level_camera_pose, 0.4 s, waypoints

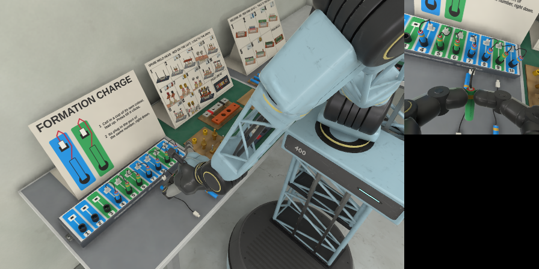R -79 756 581, -48 72 50, 56 -19 81, 6, tips 0 -17 158, 30 110 169, 0 13 160, -30 104 173. Base. Camera 915, 0 70 71, 100 -1 0
R480689395452572550556481581006t500500500i500500500m500500500r500500500 B500500500

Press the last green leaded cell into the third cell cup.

R454686379428531562558478578000t500503499i500501499m500497498r500506496
